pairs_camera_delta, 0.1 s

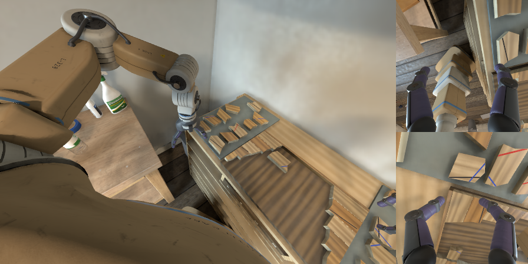R 614 276 439, 1 63 77, -66 59 -47, 68, tips 0 -43 146, 0 42 146. L -37 38 582, 0 63 78, 94 -26 21, 126, tips 0 75 146, 0 -74 147. Base. Camera 605, 0 -63 -78

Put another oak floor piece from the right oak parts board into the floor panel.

R: position x=+0 y=+1 z=-1 rotation rx=+0.1 ry=+0.0 rz=+0.0 grip=+1 thumb thumb_x=+0 thumb_y=+0 thumb_z=-1 index index_x=+0 index_y=+1 index_z=+1 | L: position x=+0 y=+0 z=-1 index index_x=+0 index_y=+0 index_z=+0 | base forward=+11 left=+21 turn_left=-5.9
